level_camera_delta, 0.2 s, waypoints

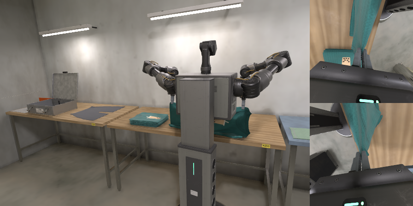R 657 416 1471, -10 98 -17, 49 19 85, 5. L 137 415 1771, -10 98 -17, -49 -20 -85, 5. Base. Camera 646, -1 23 97, 100 6 0

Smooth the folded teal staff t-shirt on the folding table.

R490480480501500499501 L490480480501500499501 B500500500
